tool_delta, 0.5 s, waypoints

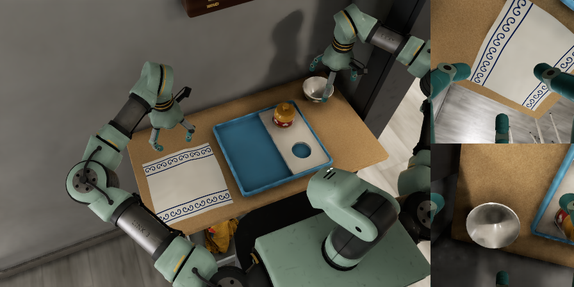R 336 864 796, 0 100 3, -99 0 -14, 139, tips 0 -78 147, 67 39 147, -67 39 147. L -172 836 574, 0 100 0, 99 0 -17, 81, tips 0 48 147, 42 -24 147, -42 -24 147. Base. Camera 1006, -4 84 54, 100 5 0

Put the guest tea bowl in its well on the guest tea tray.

R457507562500500500501t500501500i501501500m499501500 L500500500500500500501t500500500i500500500m500500500 B500500500
